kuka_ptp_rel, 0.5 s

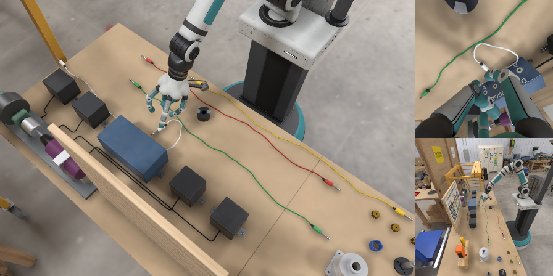R joints 7 20 115 -1 23 4, 619 -66 87, 37 -5 -93, 92 -15 37, 81, tips 0 28 100, 16 -5 147, 40 54 151, -29 40 147, -15 -5 146. Torso joints 673. Base. Camera 1014 408 1008, -38 -29 -88, -63 78 1

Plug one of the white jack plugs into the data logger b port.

PTP_REL {A1 -0.22, A2 8.18, A3 -4.91, A4 -4.42, A5 -3.39, A6 7.10}
GRIP(65.5)
SET_thumb({thumb_x 0.0, thumb_y 0.1, thumb_z 0.9})
SET_middle({middle_x -5.7, middle_y -9.1, middle_z -1.3})
SET_ring({ring_x 1.6, ring_y -2.3, ring_z 0.2})
